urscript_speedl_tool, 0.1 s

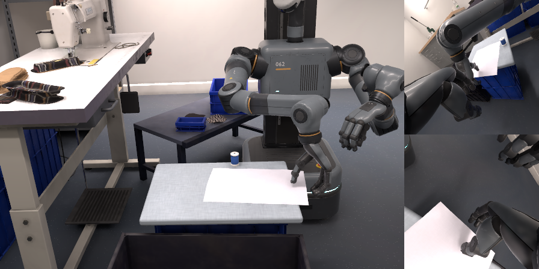R 276 636 1102, -47 87 -11, 88 46 -12, 50, tips 17 13 124, 27 80 125, 6 80 125, -16 80 121. L 435 542 1176, -12 99 -7, 86 13 50, 40, tips 17 -19 124, 26 -75 125, 6 -75 124, -15 -76 121. Camera 1102, -2 39 92, 100 5 0

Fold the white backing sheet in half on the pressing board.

speedl(in_tool([0.017, -0.064, 0.064, 0.37, -0.15, -0.06]), a=5) # right
rq_move(122) # right
set_thumb([0.000, 0.000, 0.000]) # right
set_index([0.000, 0.000, 0.000]) # right
set_middle([0.000, 0.000, 0.000]) # right
set_ring([0.000, 0.000, 0.000]) # right
speedl(in_tool([-0.001, 0.001, 0.000, 0.00, 0.00, 0.00]), a=5) # left
rq_move(149) # left
set_thumb([0.000, 0.000, 0.000]) # left
set_index([0.000, 0.000, 0.000]) # left
set_middle([0.000, 0.000, 0.000]) # left
set_ring([0.000, 0.000, 0.000]) # left
